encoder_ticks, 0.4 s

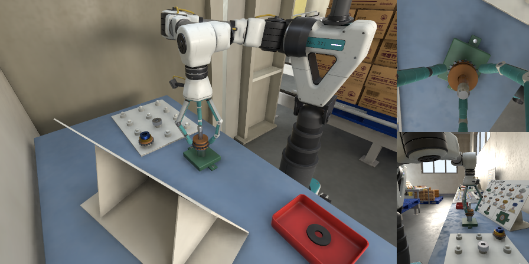R joints 108 51 -94 125 100 -90 -91, 507 -171 89, 0 0 -100, -97 26 0, 59, tips 0 -36 199, 31 18 199, -31 18 199. Torso joints 281. Base. Camera 886 230 490, -56 -60 -57, -71 71 -6
3281,2627,976,3472,3181,1021,1010,59,0,-36,199,31,18,199,-31,18,199,281,0,0,2048

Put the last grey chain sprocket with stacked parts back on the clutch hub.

3362,2629,1019,3416,3278,947,967,66,0,-39,200,34,20,199,-34,20,199,279,0,0,2048
